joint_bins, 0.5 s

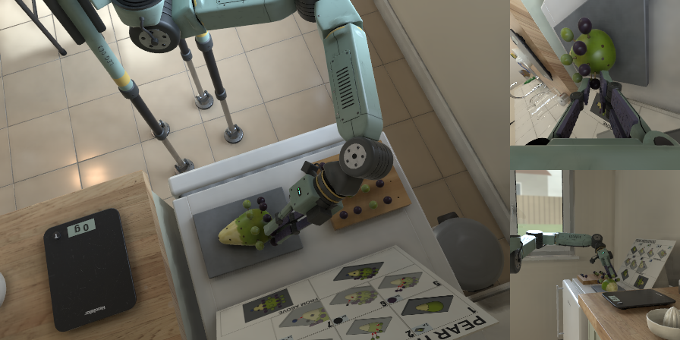R joints -57 103 94 89 32 70 -165, 752 -57 933, -8 -73 -68, 56 53 -63, 15. Torso joints 618. Base. Camera 861 -132 1699, -30 14 -94, 59 81 -6

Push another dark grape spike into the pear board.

127 127 129 133 129 124 127 25 128 128 128 128
